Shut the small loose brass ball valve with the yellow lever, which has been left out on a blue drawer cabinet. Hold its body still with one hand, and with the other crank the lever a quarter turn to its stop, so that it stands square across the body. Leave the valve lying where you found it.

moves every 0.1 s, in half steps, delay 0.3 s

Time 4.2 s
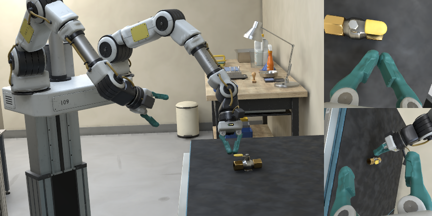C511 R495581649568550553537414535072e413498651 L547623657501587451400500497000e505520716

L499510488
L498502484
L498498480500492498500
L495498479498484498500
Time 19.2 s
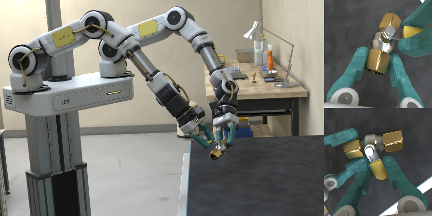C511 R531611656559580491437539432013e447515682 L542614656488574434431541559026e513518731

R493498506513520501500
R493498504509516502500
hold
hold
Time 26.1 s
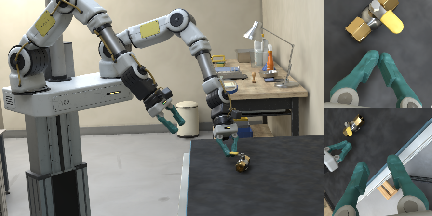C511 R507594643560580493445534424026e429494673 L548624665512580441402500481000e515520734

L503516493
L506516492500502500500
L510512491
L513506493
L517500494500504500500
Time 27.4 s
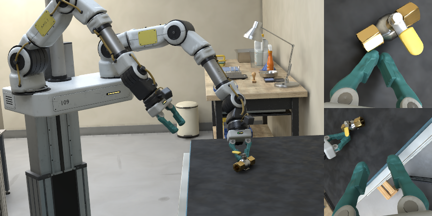C511 R507594643560580492445534424026e429494673 L558628661502581441400500496000e512531722

L511498485502514500500
L508498488502510500500
L503496493500508498500
L503490503500504498500
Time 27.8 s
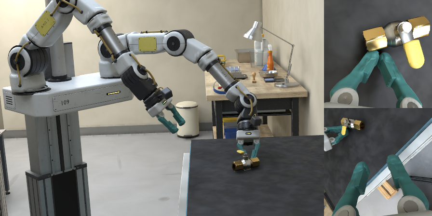C511 R507594643560580492445534424026e429494673 L562628658494582442401500510000e511539719

L503478514502498500500
L499460521504492499500
R496498501500500500540 L493444524504490499540
R496498501500500500540 L480432521506488501540
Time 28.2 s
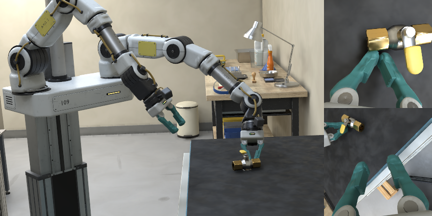C511 R507594643560580493445534424026e429494673 L564628657492582443401500514000e511540719

R496498501500500500540 L469426515508486500540
R496498501500500500540 L464428504508486500540
R494498501500500498538 L467438499506488501540
L476452495506492501540
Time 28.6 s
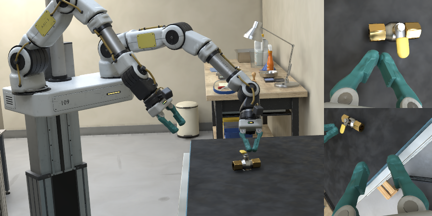C511 R507594644560580493445534424027e429494673 L562616662496584446400500507000e509522720

L487464497504492501533
R498500500 L494480499
hold
hold
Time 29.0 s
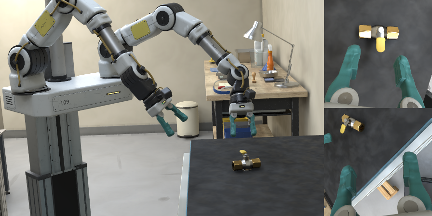C511 R507594644561579492445534424068e429494673 L557605661501586449400500499059e503511719

hold
hold
hold
hold
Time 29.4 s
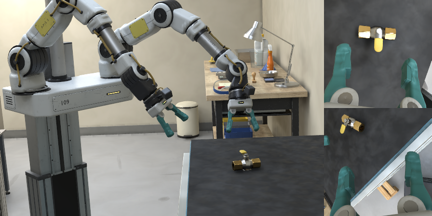C511 R507594643560579492445534424072e429494673 L557604661501586449400500497072e502511719

hold
hold
hold
hold
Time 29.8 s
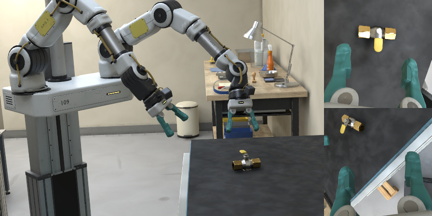C511 R507594643560579492445534424072e429494673 L557604661501586450400500497072e502511719

hold
hold
hold
hold
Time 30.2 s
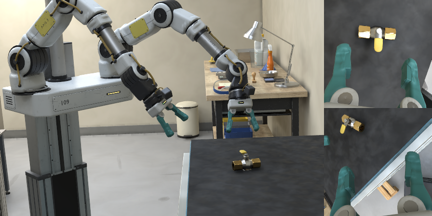C511 R507594643560579492445534424072e429494673 L557604661501586450400500497072e502511719

done
